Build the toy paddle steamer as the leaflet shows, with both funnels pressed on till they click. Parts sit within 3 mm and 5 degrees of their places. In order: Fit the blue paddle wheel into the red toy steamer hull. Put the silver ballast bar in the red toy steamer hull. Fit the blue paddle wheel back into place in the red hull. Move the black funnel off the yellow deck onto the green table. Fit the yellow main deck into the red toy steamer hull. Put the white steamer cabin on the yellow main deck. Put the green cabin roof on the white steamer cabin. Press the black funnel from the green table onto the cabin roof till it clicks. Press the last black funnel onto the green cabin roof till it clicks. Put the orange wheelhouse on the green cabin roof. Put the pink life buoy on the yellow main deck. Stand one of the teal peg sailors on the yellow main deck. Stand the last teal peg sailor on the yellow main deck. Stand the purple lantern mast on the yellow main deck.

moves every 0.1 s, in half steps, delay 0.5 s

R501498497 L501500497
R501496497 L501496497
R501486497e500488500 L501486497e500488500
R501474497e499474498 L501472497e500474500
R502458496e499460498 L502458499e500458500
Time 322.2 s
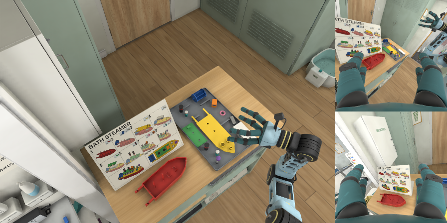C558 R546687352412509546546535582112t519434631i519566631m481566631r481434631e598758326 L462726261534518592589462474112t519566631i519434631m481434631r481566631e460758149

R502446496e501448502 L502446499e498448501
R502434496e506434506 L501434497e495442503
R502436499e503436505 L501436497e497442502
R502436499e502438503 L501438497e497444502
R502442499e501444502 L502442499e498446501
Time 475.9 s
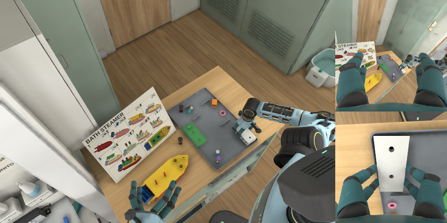C558 R579795402500600501417501445049t519468630i519534631m481534631r481468631e637714360 L477683297520518596592462488112t519566631i519434631m481434631r481566631e492715186

R385464432500546500500
R383472428498546501500
R382480429499548503500
R381484427499548503500
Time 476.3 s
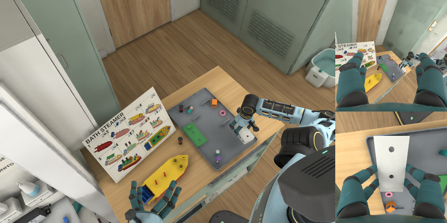C558 R571783398500600501412500453049t519468630i519534631m481534631r481468631e637713361 L477683297520518596592462488112t519566631i519434631m481434631r481566631e492716186

R381488427499548503500e385570492
R379488428499546503500
R378488427499546503500
R379486428501546502500
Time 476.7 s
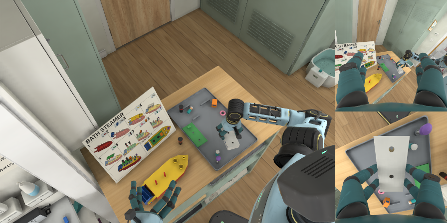C558 R553776387501600501403501477049t519468630i519534631m481534631r481468631e626719366 L477683297520518596592462488112t519566631i519434631m481434631r481566631e492715186

R381486427501546502500
R382486426501546502500
R382488426499546503500
R382488426499546503500
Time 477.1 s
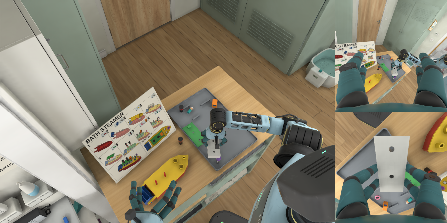C558 R533774375501600500400501505049t519468630i519534631m481534631r481468631e608730366 L477683297520518596592462488112t519566631i519434631m481434631r481566631e492716186

R382490429499548503500
R384492430501546502500
R395496436502542503500
R410498443502536503500
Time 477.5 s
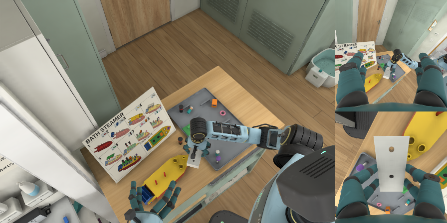C558 R512772363501600501405501532049t519468630i519534631m481534631r481468631e586737360 L477683297520518596592462488112t519566631i519434631m481434631r481566631e492716186

R430502457500528504500
R449506467499522503500
R469508481499514503500
R485508490
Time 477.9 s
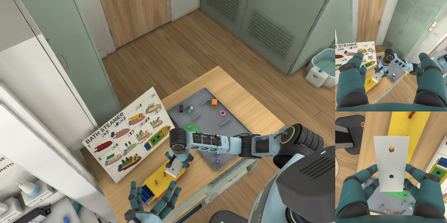C558 R492771351501600500417501556049t519468630i519534631m481534631r481468631e565737350 L477683297520518596592462488112t519566631i519434631m481434631r481566631e492716186

hold
hold
hold
hold
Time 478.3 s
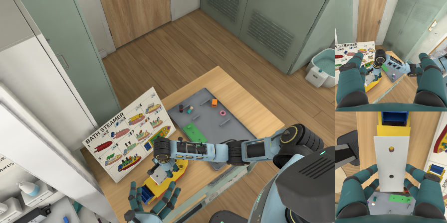C558 R478771343501600501429500571049t519468630i519534631m481534631r481468631e553733343 L476683297520518596592462488112t519566631i519434631m481434631r481566631e492716186

hold
hold
R505500504
hold
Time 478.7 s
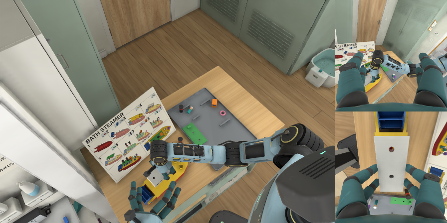C558 R476772341500600501431500573049t519468630i519534631m481533631r481468631e551732342 L477683297520518596592462488112t519566631i519434631m481434631r481566631e492716186

hold
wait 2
R503486501
R505474497
R520466482
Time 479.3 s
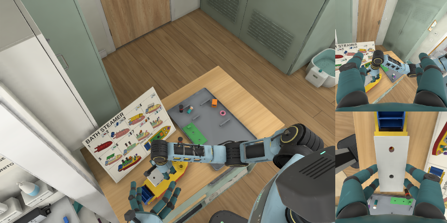C558 R476772342500600501431500573049t519468630i519534631m481533631r481468631e551733342 L477683297520518596592462488112t519566631i519434631m481434631r481566631e492716186

R538468462
R559478441
R570488428500502500500e545526498
R571496427e543518524
R566500433499500498500e536508539
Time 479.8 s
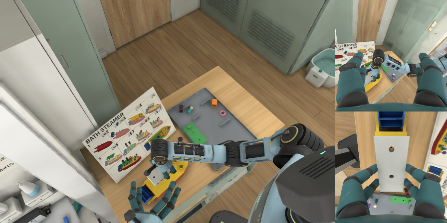C558 R476770341500600501431500573049t519468630i519534631m481534631r481468631e551733342 L476683297520518596592462488112t519566631i519434631m481434631r481566631e492716186

R556502448e525502536
R544502459e517500525
R528500473t500521495i500465488e509500516
R516500484e503500510
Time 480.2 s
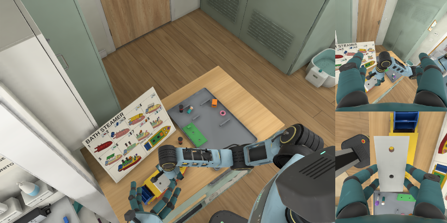C558 R485766332499600501432498573049t519468630i519534631m481533631r481468631e557736340 L477683297520518596592462488112t519566631i519434631m481434631r481566631e492716186

hold
hold
R504498500
hold
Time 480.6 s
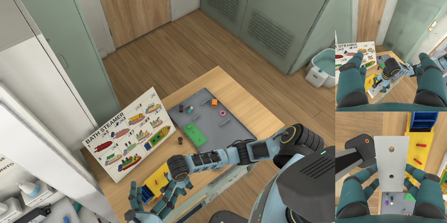C558 R494766323499600501432499573049t519468630i519534631m481533631r481468631e562737345 L477683297520518596592462488112t519566631i519434631m481434631r481566631e492716186

hold
R503500501
R497500506
R488500516
R474498531
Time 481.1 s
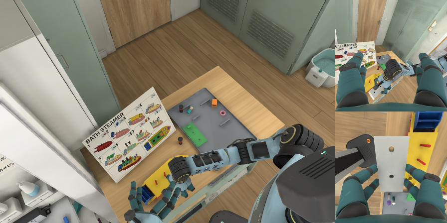C558 R495766322500600501432500573049t519468630i519534631m481533631r481468631e562737347 L476683297520518596592462488112t519566631i519434631m481434631r481566631e492716186

R459498549
R443498566
R431498578
R431504578
R442516567
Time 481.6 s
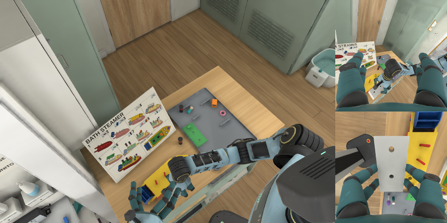C558 R494766322500600501432500573049t519468630i519534631m481533631r481468631e562737347 L477683297520518596592462488112t519566631i519434631m481434631r481566631e492716186

R460528548
R481536527
R494532510
R501522502
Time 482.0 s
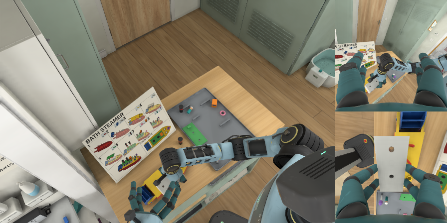C558 R485767332501600500432500573049t519468630i519534631m481533631r481468631e556733350 L477683297520518596592462488112t519566631i519434631m481434631r481566631e492716186

hold
R503504501
hold
hold
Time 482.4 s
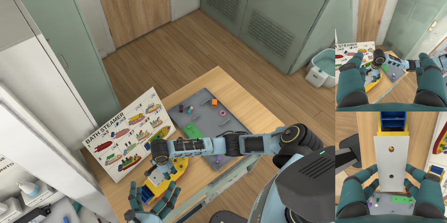C558 R477771341501600500432501573049t519468630i519534631m481533631r481468631e551729351 L476683297520518596592462488112t519566631i519434631m481434631r481566631e492716186

hold
R504500500
R506502503
R506504506
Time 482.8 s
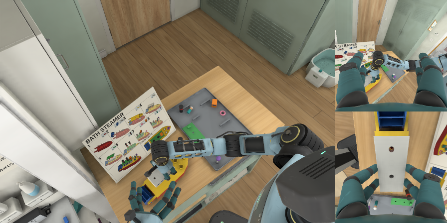C558 R477773341500600501432500573049t519468630i519534631m481533631r481468631e552730351 L477683297520518596592462488112t519566631i519434631m481434631r481566631e492716186

R507506508
R506510506
R504512502
R503512501
R503498501
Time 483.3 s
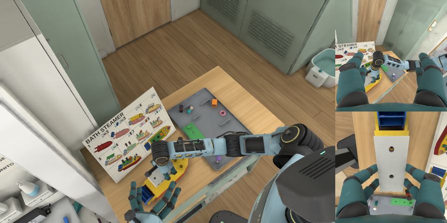C558 R477774342500600501432500573049t519468630i519534631m481533631r481468631e552730351 L477683297520518596592462488112t519566631i519434631m481434631r481566631e492716186

hold
hold
hold
hold
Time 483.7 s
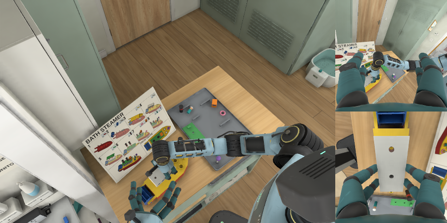C558 R477775342500600501432500573049t519468630i519534631m481533631r481468631e553730351 L477683297520518596592462488112t519566631i519434631m481434631r481566631e492716186

hold
R503492501
R503484501
R501482502
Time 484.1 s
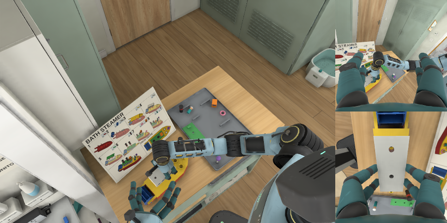C558 R477775343500600500432500573049t519468630i519534631m481533631r481468631e553731351 L476683297520518596592462488112t519566631i519434631m481434631r481566631e492716186

hold
hold
R502496499
hold
hold
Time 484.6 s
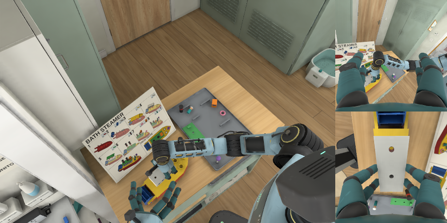C558 R477774343500600501432500573049t519468630i519534631m481533631r481468631e553730352 L477683297520518596592462488112t519566631i519434631m481434631r481566631e492716186

hold
R504486500
R505474497
R518464483
R533462465
R552472441
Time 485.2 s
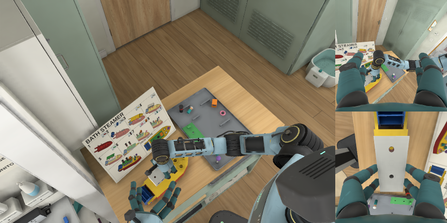C558 R477773343500600501432500573049t519468630i519534631m481533631r481468631e552730352 L477683297520518596592462488112t519566631i519434631m481434631r481566631e492716186

R566484426
R569494422497502499500
R563498428
R550500442
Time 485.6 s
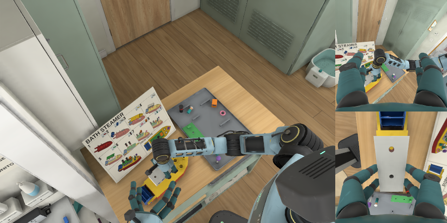C558 R478769341500600501432499573049t519468630i519534631m481533631r481468631e552730352 L476683297520518596592462488112t519566631i519434631m481434631r481566631e492716186

R539500455
R527500471e510506497
R516500484t500520495m500467490e504500502
hold
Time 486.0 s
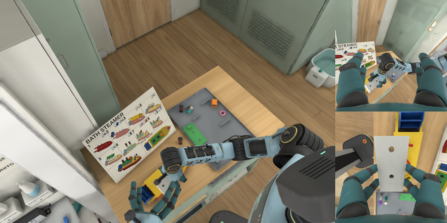C558 R488766329499600500432499573049t519468630i519534631m481533631r481468631e558735349 L477683297520518596592462488112t519566631i519434631m481434631r481566631e492716186

hold
hold
R494498510
R483498523
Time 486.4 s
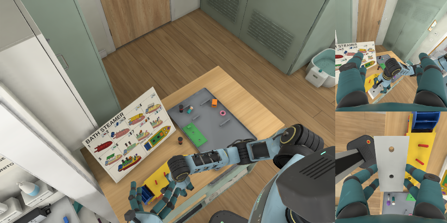C558 R494766322500600500432500574049t519468630i519534631m481533631r481468631e562738346 L477683297520518596592462488112t519566631i519434631m481434631r481566631e492716186

R466498542
R452500557
R437500572500498500500
R431502581
R439512571503498501500
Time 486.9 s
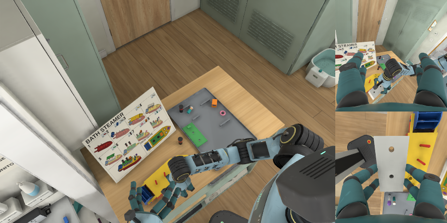C558 R494766322500600500432500574049t519468630i519534631m481534631r481468631e562737347 L477683297520518596592462488112t519566631i519434631m481434631r481566631e492716186

R454524556
R475534533
R490538515
R500530504
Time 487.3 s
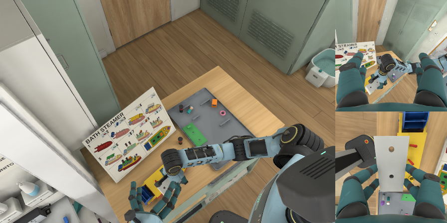C558 R487766330501600499432501573049t519468630i519534631m481534631r481468631e557734349 L477683297520518596592462488112t519566631i519434631m481434631r481566631e492716186

R503518501
hold
hold
hold
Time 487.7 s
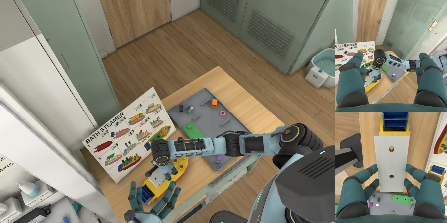C558 R478770340501600500432501573049t519468630i519534631m481534631r481468631e552730351 L476683297520518596592462488112t519566631i519434631m481434631r481566631e492716186

hold
R503500501
R501502506
R502506508
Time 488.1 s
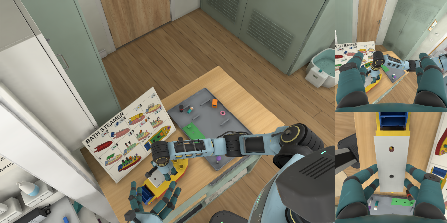C558 R477774341501600500431500573049t519468630i519534631m481534631r481468631e552730351 L477683297520518596592462488112t519566631i519434631m481434631r481566631e492716186

R500508509
R503510505
R502512503
R503512501
R503514501
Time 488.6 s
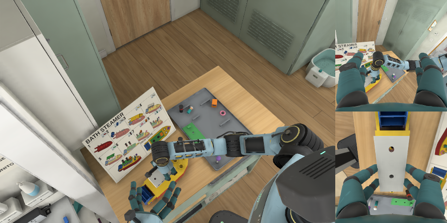C558 R477774341500600501431500573049t519468630i519534631m481534631r481468631e552730351 L477683297520518596592462488112t519566631i519434631m481434631r481566631e492716186

R503514501
R503514501
R503512501
R503512501
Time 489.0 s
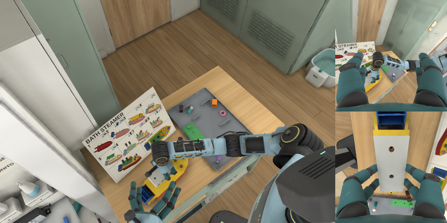C558 R477776342500600500432500573049t519468630i519534631m481534631r481468631e552730351 L477683297520518596592462488112t519566631i519434631m481434631r481566631e492716186

R503512501
R503512501
R503512501
R503512501i500465487m500466490r500533488
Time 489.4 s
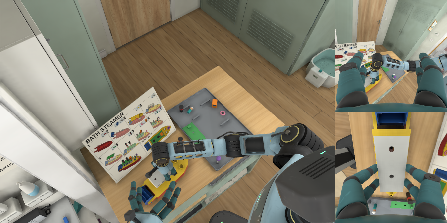C558 R477779342501600500431500573049t519468630i519534631m481534631r481468631e553730351 L477683297520518596592462488112t519566631i519434631m481434631r481566631e492716186

R503514501
R503514501
R503514501
R503512501
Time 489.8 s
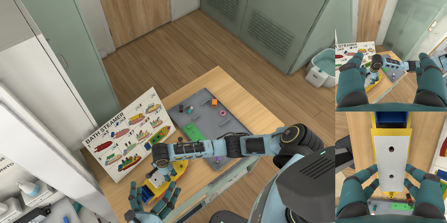C558 R477781342501600501431500573049t519468630i519534631m481534631r481468631e553731351 L477683297520518596592462488112t519566631i519434631m481434631r481566631e492716186

R503512501
R503512501
R503512501
R503514501
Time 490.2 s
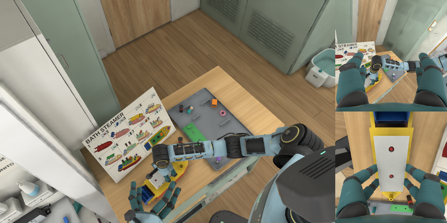C558 R477783342501600501431500573049t519468630i519534631m481534631r481468631e553731350 L477683297520518596592462488112t519566631i519434631m481434631r481566631e492716186

R503514501
R503512501
R503510501
R503510501
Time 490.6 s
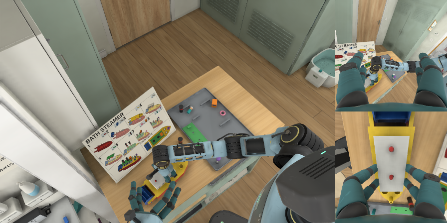C558 R477786342501600501431500573049t519468630i519534631m481534631r481468631e553731350 L477683297520518596592462488112t519566631i519434631m481434631r481566631e492716186

hold
R503498501
hold
hold
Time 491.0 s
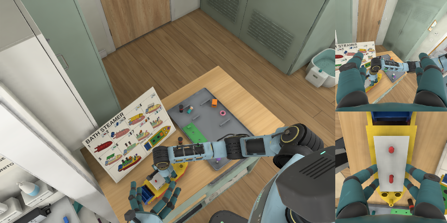C558 R477788342501600501431500573049t519468630i519534631m481534631r481468631e553731349 L477683297520518596592462488112t519566631i519434631m481434631r481566631e492716186

hold
hold
hold
Rt500514498i500476494m500477495r500522494
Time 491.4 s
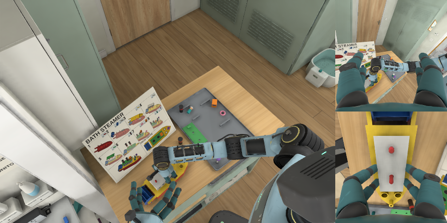C558 R477788342500600501431500573049t519468630i519534631m481534631r481468631e553731349 L477683297520518596592462488112t519566631i519434631m481434631r481566631e492716186

Rt500503499i500494499m500495499r500505499
Rt500499500i500502500m500502500r500498500
Rt500497500i500503500m500504500r500497500
Rt500494500i500506500m500506500r500494500
Rt500490500i500509500m500509500r500490500
R503500501t500492500i500506500m500506500r500493500
Rt500496500m500503500
hold
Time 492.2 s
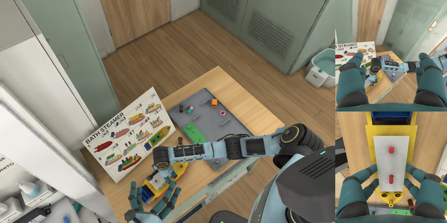C558 R477788342500600501431500573052t519467630i519535631m481535631r481466631e553732349 L477683297520518596592462488112t519566631i519434631m481434631r481566631e492716186

hold
R503494501
R503482501
R508468509498500504500
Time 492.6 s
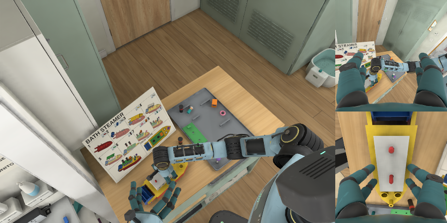C558 R477788342500600501431500573069t519457630i519543631m481543631r481458631e553731349 L477683297520518596592462488112t519566631i519434631m481434631r481566631e492716186

R518460531492502507500
R530462561488504511500
R541472589485504518500
R550486609481506522500
R556496620479506523500
